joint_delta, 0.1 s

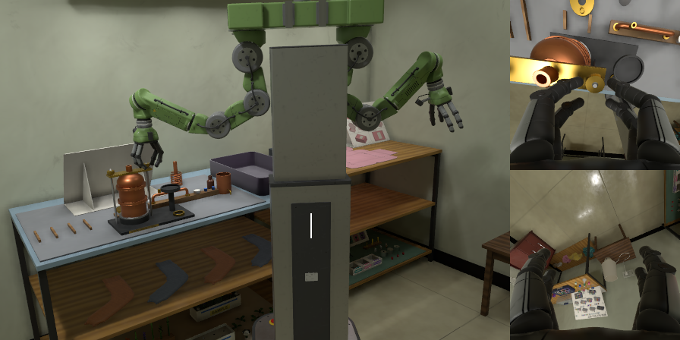R joints 87 -33 75 94 113 157 22, 105 -568 1134, 3 -34 -94, 100 8 0, 126, tips 18 -74 147, 18 74 147, -18 74 147, -18 -74 147. L joints 88 -10 58 67 112 157 155, 98 610 1020, 0 0 -100, 64 -77 0, 34, tips 18 25 147, 18 -25 147, -18 -25 147, -18 25 147. Torso joints 832. Base. Camera -1645 190 1454, 96 0 -26, -1 -100 -4

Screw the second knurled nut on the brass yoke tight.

Rt500500500i500500500m500500500r500500500 L501497506498497503495492t500495500i500505500m500505500r500495500 B500500500
